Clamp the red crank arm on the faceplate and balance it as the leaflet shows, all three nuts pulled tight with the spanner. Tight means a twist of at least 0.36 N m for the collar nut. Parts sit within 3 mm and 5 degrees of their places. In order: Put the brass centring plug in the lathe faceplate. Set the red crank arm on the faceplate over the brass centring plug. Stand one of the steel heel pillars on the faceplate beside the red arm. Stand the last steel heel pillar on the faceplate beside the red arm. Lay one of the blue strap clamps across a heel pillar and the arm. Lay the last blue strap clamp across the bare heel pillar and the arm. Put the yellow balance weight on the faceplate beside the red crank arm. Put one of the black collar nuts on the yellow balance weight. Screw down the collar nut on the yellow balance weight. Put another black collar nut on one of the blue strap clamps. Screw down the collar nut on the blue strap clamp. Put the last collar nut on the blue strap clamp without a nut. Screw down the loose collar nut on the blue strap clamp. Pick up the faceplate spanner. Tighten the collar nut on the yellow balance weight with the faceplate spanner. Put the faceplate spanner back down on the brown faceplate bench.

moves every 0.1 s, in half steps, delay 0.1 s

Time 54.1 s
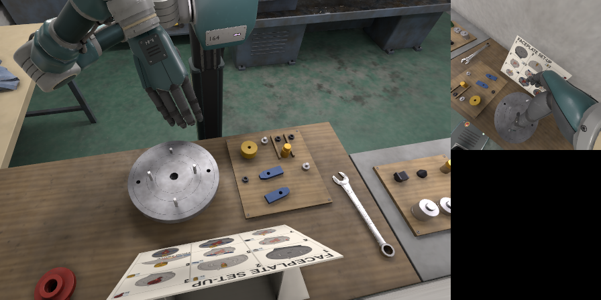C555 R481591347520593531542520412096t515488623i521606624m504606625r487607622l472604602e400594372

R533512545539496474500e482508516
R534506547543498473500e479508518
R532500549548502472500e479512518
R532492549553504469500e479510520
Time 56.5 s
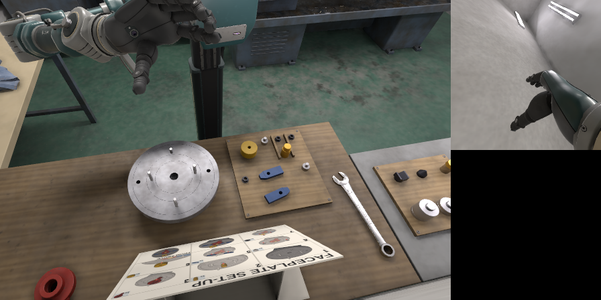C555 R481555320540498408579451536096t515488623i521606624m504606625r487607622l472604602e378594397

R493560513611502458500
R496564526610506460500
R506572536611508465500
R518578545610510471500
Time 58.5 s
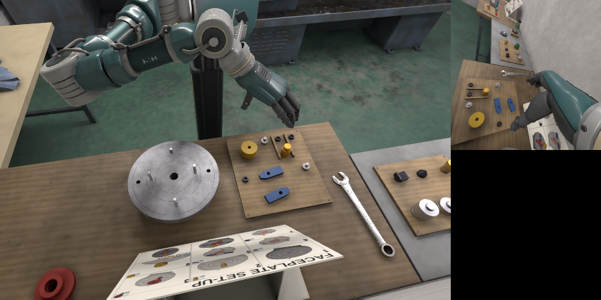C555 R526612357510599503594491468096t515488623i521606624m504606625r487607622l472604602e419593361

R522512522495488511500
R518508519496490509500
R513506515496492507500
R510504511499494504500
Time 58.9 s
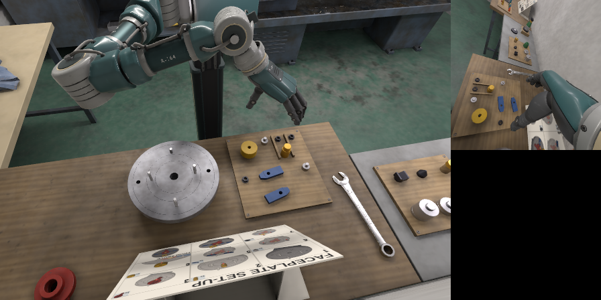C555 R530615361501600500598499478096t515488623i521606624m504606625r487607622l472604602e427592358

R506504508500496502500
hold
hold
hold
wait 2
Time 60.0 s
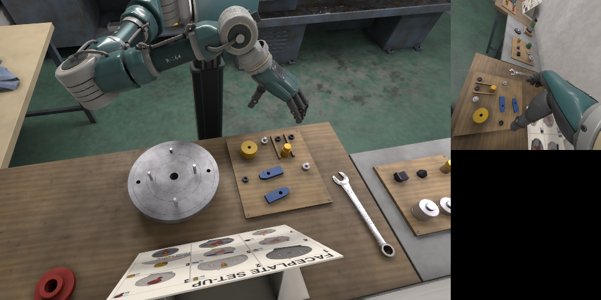C555 R530615362500600500598500480096t515488623i521606624m504606625r487607622l472604602e428592357

R523528518481494504500
R529550523472492506500
R532568528468490507500
R534578531466490506500
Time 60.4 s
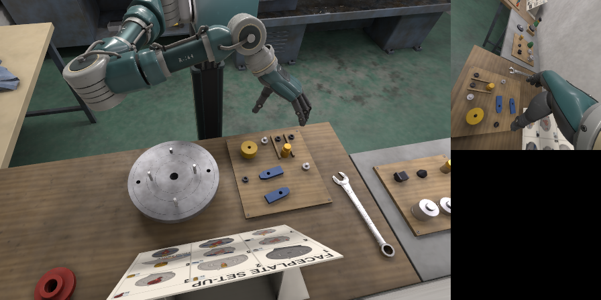C555 R535624365497599485599500484096t515488623i521606624m504606625r487607622l472604602e433591356

R536580529466490504500
R536578529467490502500
R535578527467488502500
R535578527465488502500
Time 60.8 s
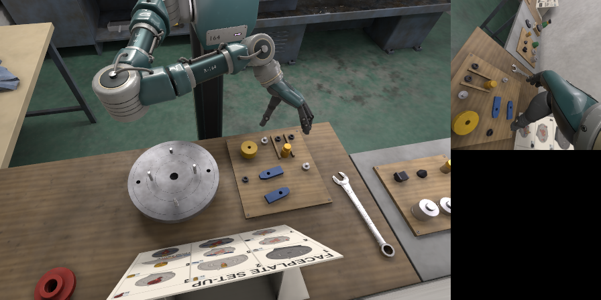C555 R542641369496592461600500492096t515488623i521606624m504606625r487607622l472604602e444598354

R535580527465490502500
R533580526465490502500e559546510
R531576524467490500500e554544513
R526560521473492500500
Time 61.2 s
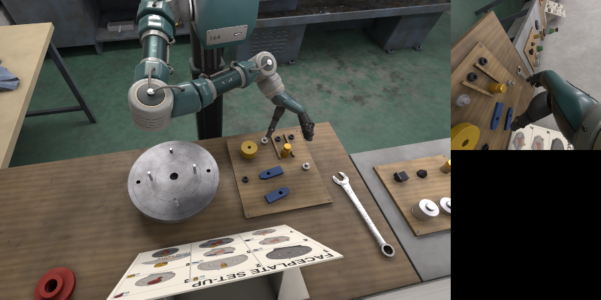C555 R550659374500577436600501500096t515488623i521606624m504606625r487607622l472604602e460611356

R517544516480494499500
R508522510
R503508503
hold
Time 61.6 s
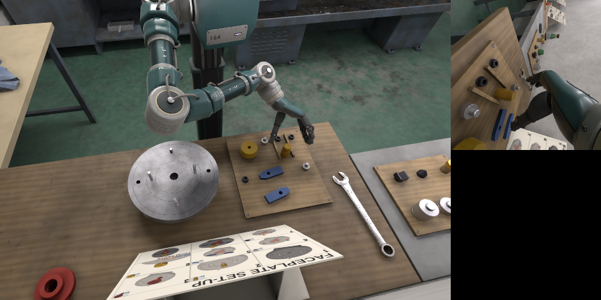C555 R553665376502571429600500503096t515488623i521606624m504606625r487607622l472604602e464616358

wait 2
Ri499500500m500493500r500499500
Ri497500500m500467494r500480501l501492504
Ri495500500m501445473r501448487l503463506
Ri495500500m502450457r502438457l507439486
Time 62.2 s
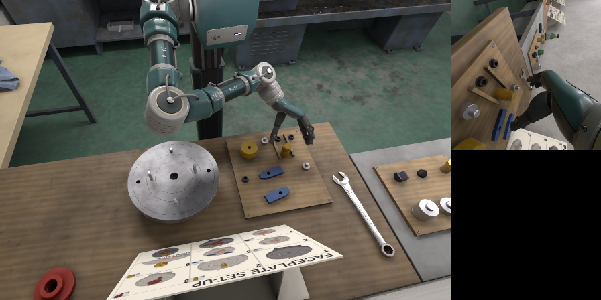C555 R553665376502571429600500503096t515488623i520606624m504594625r487601622l472603603e464616358

Rm502473461r502459447l506448460
Rl504475456
Rm500498493r501499488l500497475
Rm500500495r500500498l501500492
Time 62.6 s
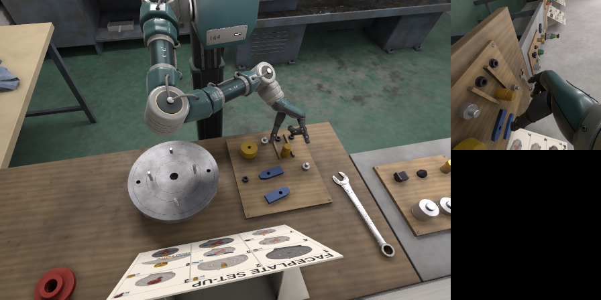C555 R553665376502571429600500503071t515488623i515605624m506544579r490540571l479538571e464616358

Rr500500498l501500498
Rr500501497l500500496
Rr500500498
Rr500500498l500500498
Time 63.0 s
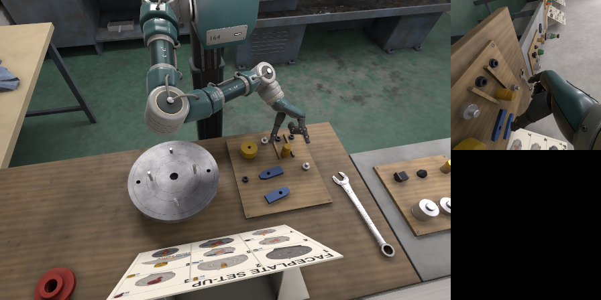C555 R553665376502571429600500503071t515488623i515605624m506544575r490540568l479539562e464616358

Rt500502501i500492502r500500499
R501504504t500507502i500487502
R501508504t500512501i500484501
R501510502t500513501i500488500
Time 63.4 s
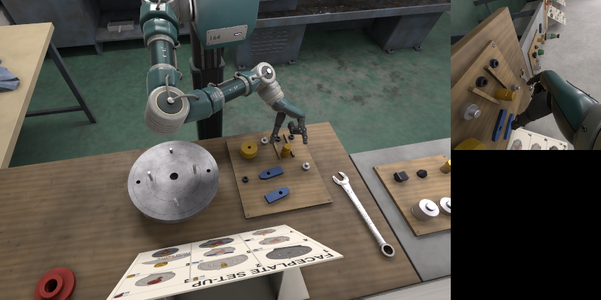C555 R553666376502571429600500503059t515494625i515592626m506544575r490540566l479539560e464616358

R501510502i500489500
R501510502i500488500
R501510502t500504498i500495500
R501516502t500508499i500495500
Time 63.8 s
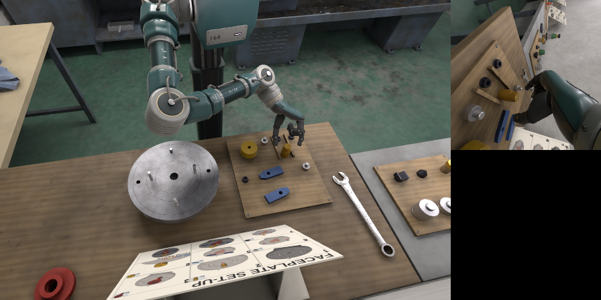C555 R553668376502571429600500503041t515504625i515579626m506544575r490540566l479539560e464618359

R500522502t500510500
R501528502t500501500i500499500
R501530502t500504500i500493499m500500499r500500499l500500499e499512504
R501530502t500501500i500499500m500500499r500501500e501510504
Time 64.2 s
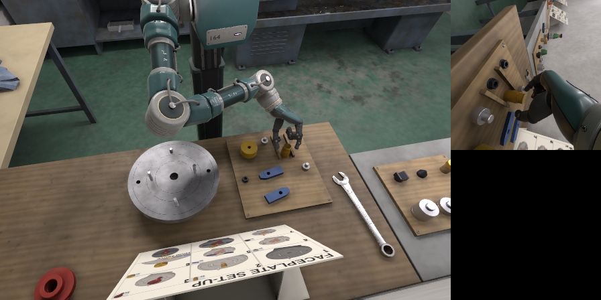C555 R553673376502571430600500503034t515511625i515577626m506544574r490540566l479539560e463620360

R501526504t500504500m500500501r500500501
R501516504t500501500m500500501r500500501
Rt500507499i500494499m500500499r500500499
Rt500502500i500501500m500500499r500500499l501500500
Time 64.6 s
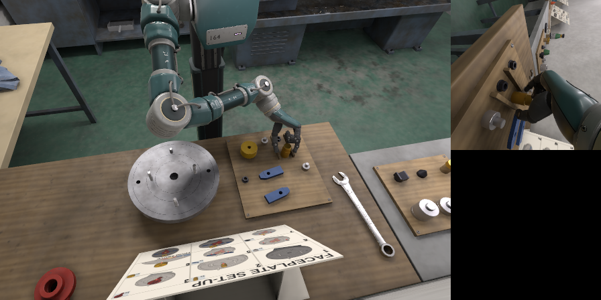C555 R553678376502571429600500503030t515514624i515576626m506544575r490540566l478539559e464622360

Rt500503500i500497500
R501500502t501508499i501492499m500500499r500500499l500500499
Rt500504500i500496500m500500501r500500501l500500501
Rt500504500i500496500r500500501l500500501
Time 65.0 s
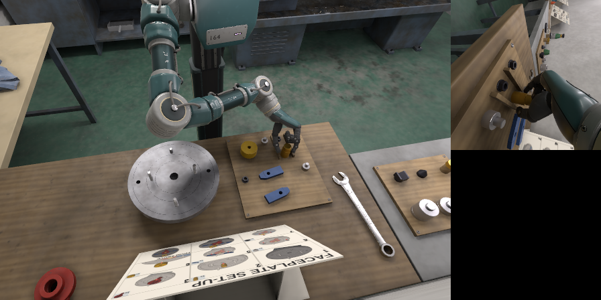C555 R553678376502571429600500503018t516522624i516568625m506543573r490540565l479539559e463622360

Rt499502501i499497501
Rt499503500
Rt500504500i500495500
Rt500505500i500498499
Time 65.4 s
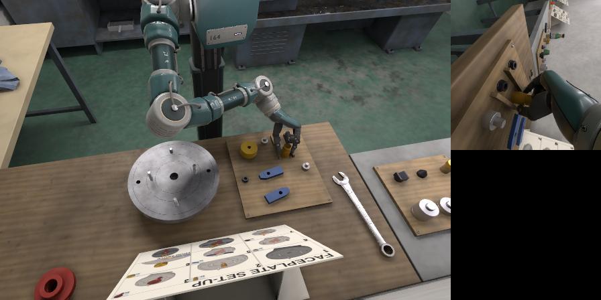C555 R553678376502571429600500503015t515525625i515566626m506543574r490540566l479539560e464623360

Rt500502500i500495499
Rt501509498i502488497m500500498r500500498l500500498
Rt501516495i503481494m500500497r500500497l501500497
Rt502520494i504479493m500500497r500500497
Rt502520494i503479493m500500497r500500497l501501497
Rm500500497r500500497
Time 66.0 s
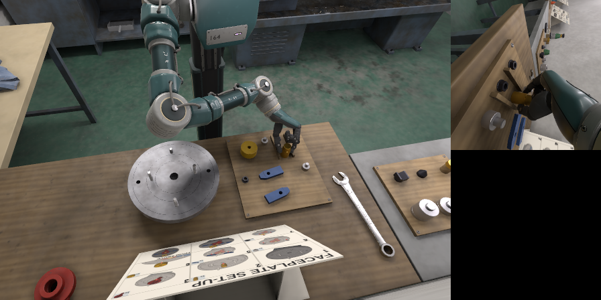C555 R553678376502571429600500503013t515526624i516564626m506544571r490540563l479539556e463622360

Rm500500497r500500497l500500498
R501494502m500500497r500500497l500500498
R501490502
R502484500t501520494m500500497r500501497l500501498
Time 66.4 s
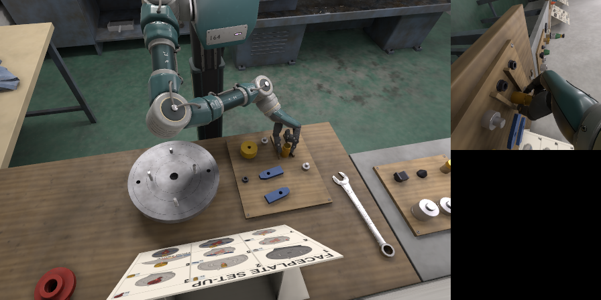C555 R553677376502571430600500503013t516526624i515564626m506544567r490540560l479540554e463622360

R500480502
R501476504m500500497l500501498
R501474504m500501498r500501498
R501482504
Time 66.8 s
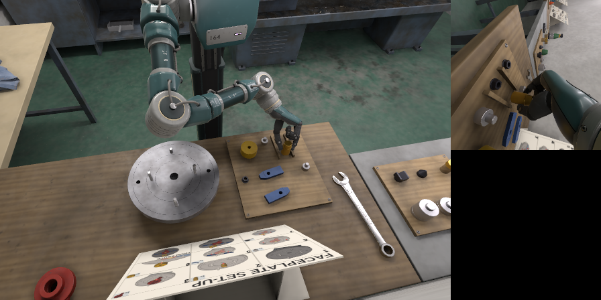C555 R553673376502571430600500503013t516526624i515564626m507544564r490541557l478541552e463621360

R501492502
Rt500520494m500501499r499502499l500501500
hold
R501496502
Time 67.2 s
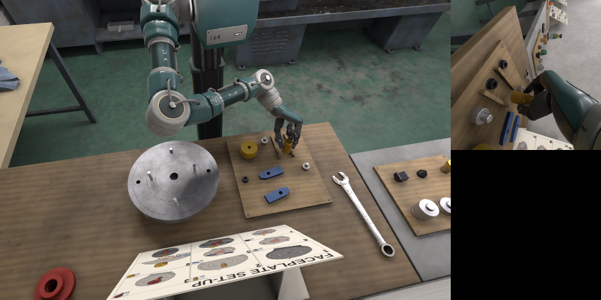C555 R553672376502571430600500503013t516526624i515564626m507545563r490543556l478542551e463620359

R503478497504500499500
R506456491512504501500e495468488
R510456482522508501500e491464487
R515472473531510499500e482472490
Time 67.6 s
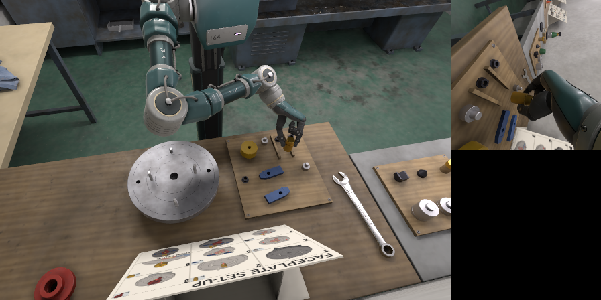C555 R554666374500575434600500501013t515526624i515564626m507545563r490543556l478542551e463617358

R516486467535512498500
R517494465537512499500
R516498467538512497500
R516500469536512496500
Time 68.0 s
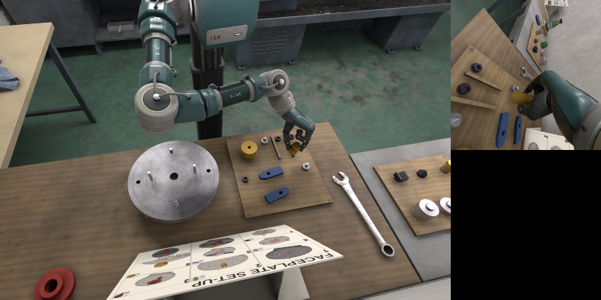C555 R557664367496590457600500492014t515526624i515564626m507545563r490543556l478542551e459612357

R514500468536512496500
R514502466536512494500
R514502466535512492500
R514502466535512492500
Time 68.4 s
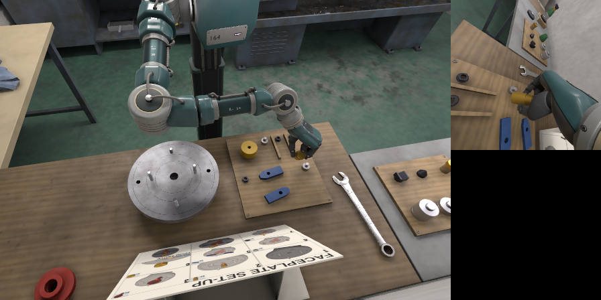C555 R560665361497599483599500483013t515526624i515564626m507545563r490543556l478542551e456613357

R514502466535512492500
R514504468535512492500
R514504468535512492500
R514504466535512490500
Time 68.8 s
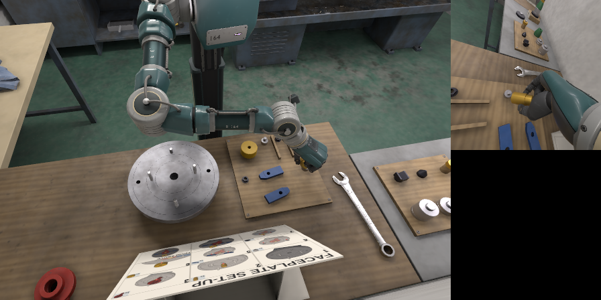C555 R563667353503599513596500473013t514526624i515564626m507545563r490543556l478542551e455617358

R512506466534512487500
R512506466534512487500
R512506468534512487500
R512506468534512487500
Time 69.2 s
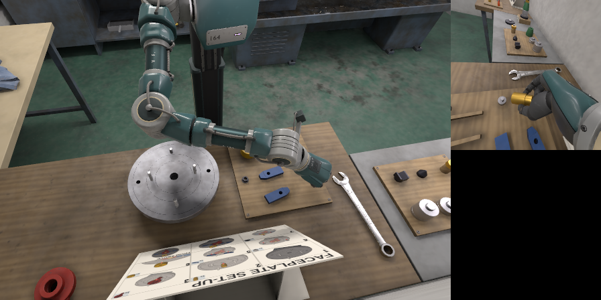C555 R566668347513593535594500466013t514526624i515564626m507545563r490543556l478542551e457621359

R511512470532512487500
R513516470532512485500
R510524474530512487500
R509528478526510488500
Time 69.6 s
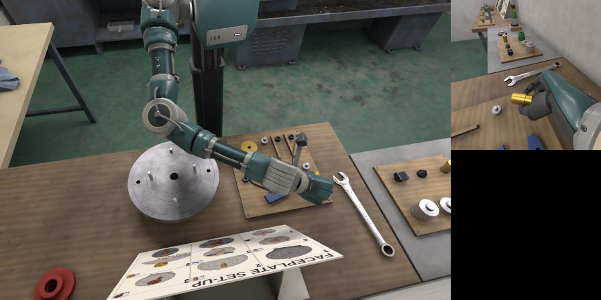C555 R569671340527577557590500457013t513526624i515564626m507545563r490543556l478542551e463630364

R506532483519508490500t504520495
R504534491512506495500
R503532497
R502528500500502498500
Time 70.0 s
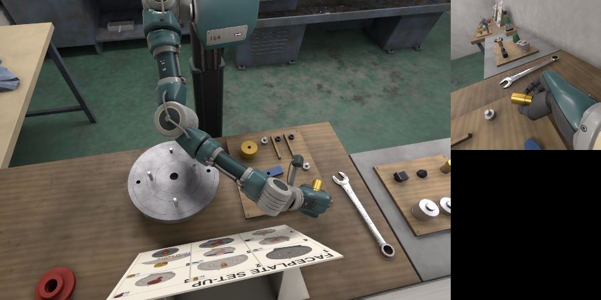C555 R570679337534570563588500453014t514526624i515564626m507545563r490543556l478542551e468634367

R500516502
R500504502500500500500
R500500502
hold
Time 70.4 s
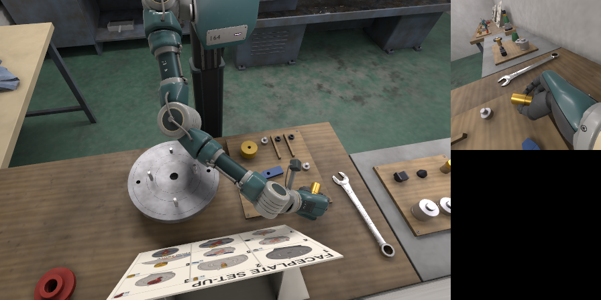C555 R570681337534569563588500453014t515526624i515564626m507545562r490543556l478542551e469635368

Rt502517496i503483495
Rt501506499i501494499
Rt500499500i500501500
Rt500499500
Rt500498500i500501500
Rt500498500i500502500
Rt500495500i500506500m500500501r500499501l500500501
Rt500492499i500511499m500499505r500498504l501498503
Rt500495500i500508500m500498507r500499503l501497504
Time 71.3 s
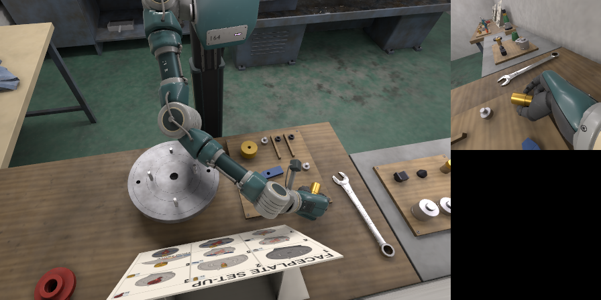C555 R570681337534569563588500453022t515521625i515570626m507545563r490542556l478542552e469635368

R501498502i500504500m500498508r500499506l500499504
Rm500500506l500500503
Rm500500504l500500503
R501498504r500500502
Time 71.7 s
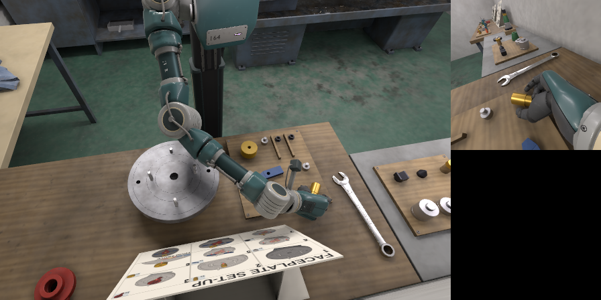C555 R570681337534569563588500453028t515517625i515576626m507544572r490541563l478540556e469635368

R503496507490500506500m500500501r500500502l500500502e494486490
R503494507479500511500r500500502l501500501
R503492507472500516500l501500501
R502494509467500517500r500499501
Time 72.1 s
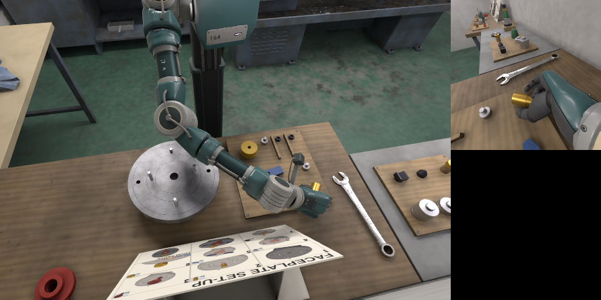C555 R570680338529579554588500453028t515517625i515576626m507544574r490541565l479540559e466632365

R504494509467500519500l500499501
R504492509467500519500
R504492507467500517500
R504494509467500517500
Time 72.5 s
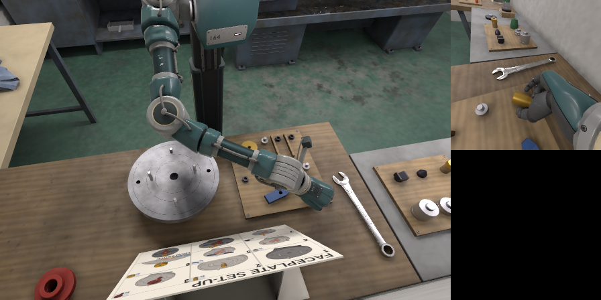C555 R571680338518592535588500453028t515517625i515576626m507544574r490540566l478539560e464626362

R505496512467502519500
R505496512467502519500
R506498510467500517500
R504498509467500517500
